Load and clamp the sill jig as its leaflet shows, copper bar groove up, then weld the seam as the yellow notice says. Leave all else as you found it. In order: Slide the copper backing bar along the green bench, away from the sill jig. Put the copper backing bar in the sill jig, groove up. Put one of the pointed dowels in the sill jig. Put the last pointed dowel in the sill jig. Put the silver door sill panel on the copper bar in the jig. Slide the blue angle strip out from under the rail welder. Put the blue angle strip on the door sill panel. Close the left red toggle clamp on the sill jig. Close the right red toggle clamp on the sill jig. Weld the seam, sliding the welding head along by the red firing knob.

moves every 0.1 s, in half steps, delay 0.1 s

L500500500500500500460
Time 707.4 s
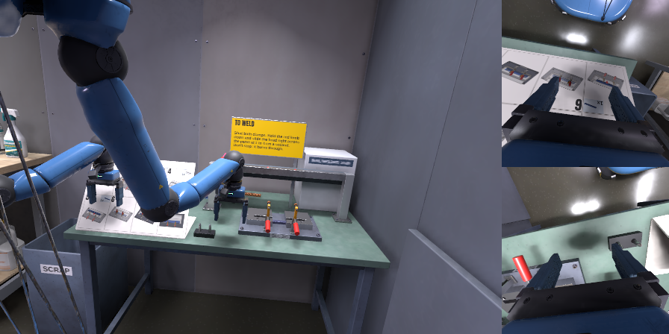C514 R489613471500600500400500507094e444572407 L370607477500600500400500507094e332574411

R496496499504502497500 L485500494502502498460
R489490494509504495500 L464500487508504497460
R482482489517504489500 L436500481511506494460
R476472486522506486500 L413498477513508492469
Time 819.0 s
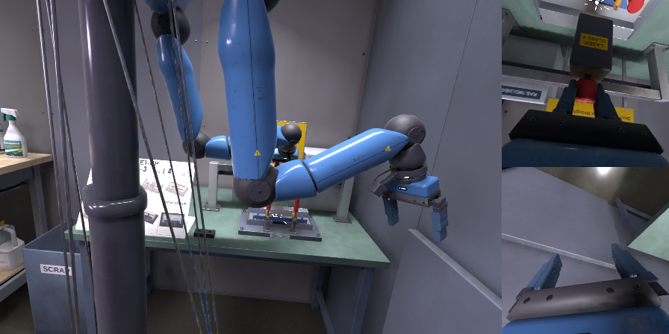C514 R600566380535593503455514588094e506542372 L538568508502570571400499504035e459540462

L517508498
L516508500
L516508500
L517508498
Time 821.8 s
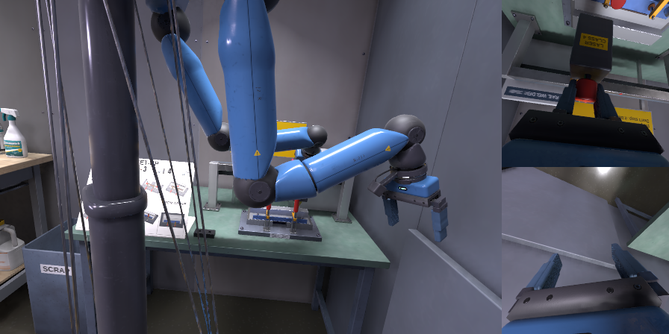C514 R600566380535593503455514588094e506542372 L560568507502570571400499504035e480532462

L517510498
L515510497
L515510497
L517510498
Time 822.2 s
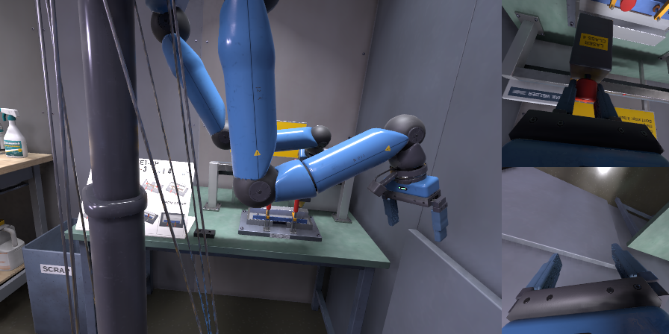C514 R600566380535593503455514588094e506542372 L563568507502570571400499504035e483530462

L517510498
L515510497
L515510497
L515510497
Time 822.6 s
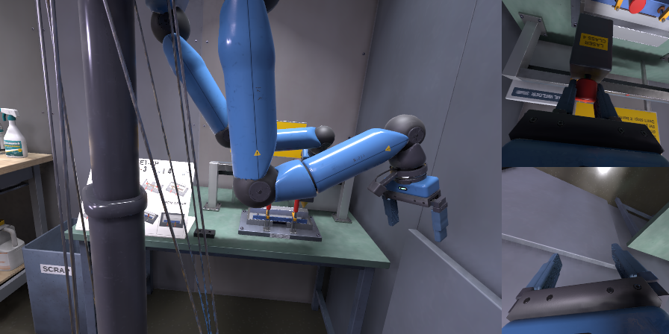C514 R600566380535593503455514588094e506542372 L566568507502570571400499504035e486528462

L515510497
L516510495
L516508495
L518498496
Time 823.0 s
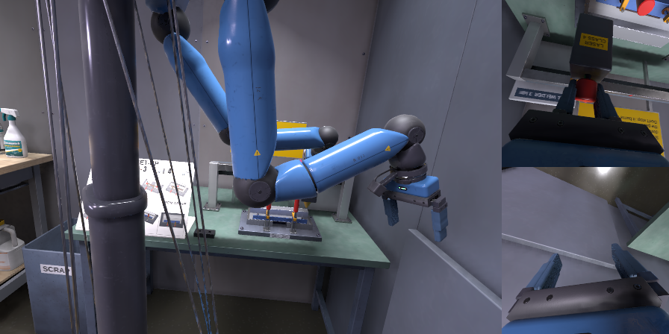C514 R600566380535593503455514588094e506542372 L569568507502570571400499504035e488527462

L515488497
L511490497
hold
hold
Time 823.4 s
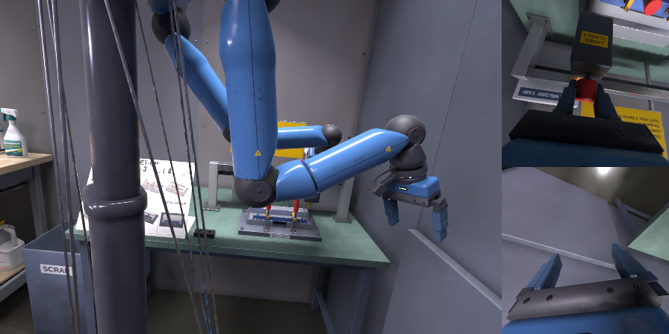C514 R600567381535594503455514588094e506542372 L572566507502571571400499504035e490525462

hold
L501496498499502497526
hold
hold
hold
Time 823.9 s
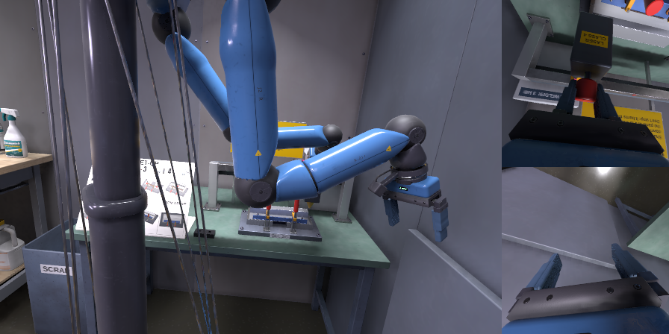C514 R600567380535594503455514588094e506542372 L572566507503571571400500504045e490525462

hold
L498502499
L499500497
L499492490
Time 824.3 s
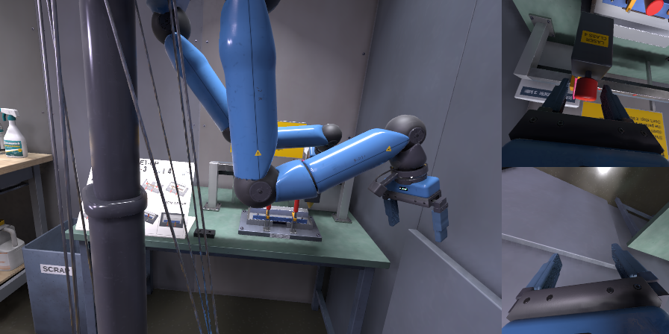C514 R600567380535594503455514588094e506542372 L572566506504571571400500505061e490526462

L498480483
L497464469
L496450454
L496442450
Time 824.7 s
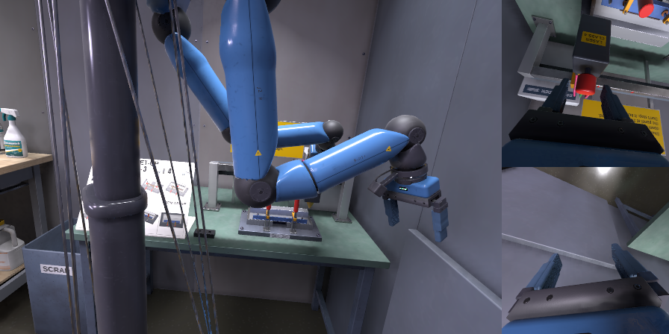C514 R600567380535594503455514588094e506542372 L572561502504571570400501505061e490526461

L497440452
L497452464
L498468478
L499484490
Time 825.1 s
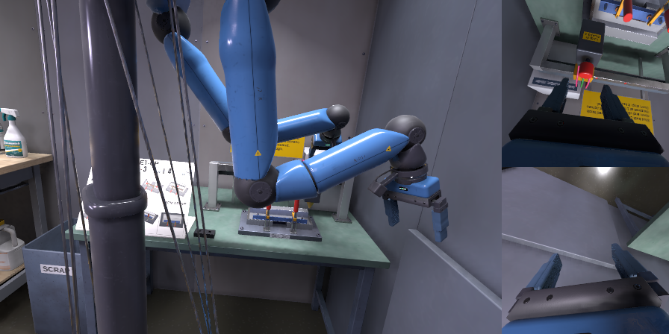C514 R600567380535594503455514588094e506542372 L571549492504571571400501505061e491525456

hold
L500500500
hold
hold
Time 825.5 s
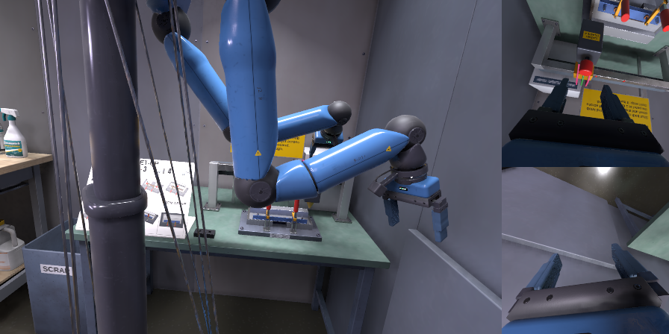C514 R600567380535594503455514588094e506542372 L571547491504571571400500505061e491524456

hold
hold
hold
hold
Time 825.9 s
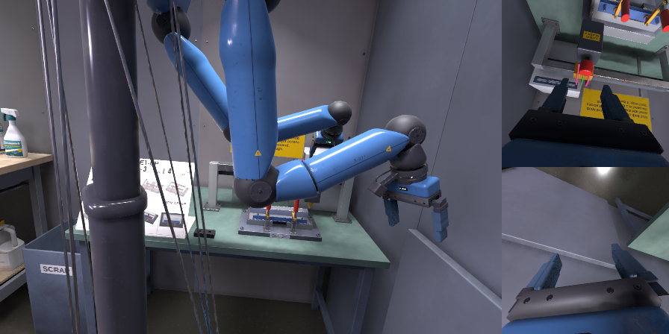C514 R600567380535594503455514588094e506542372 L571547491504571571400500505061e491524456

hold
hold
hold
hold
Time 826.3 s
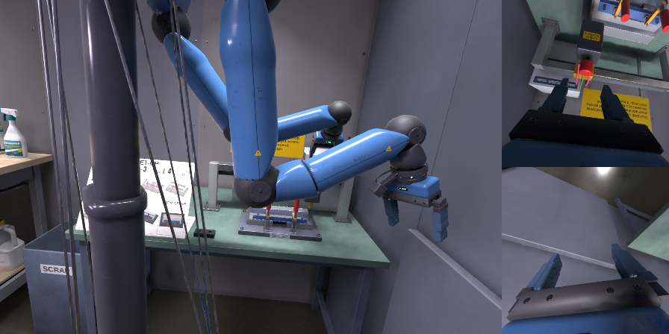C514 R600567380535594503455514588094e506542372 L571547491504571571400500505061e491524456

done
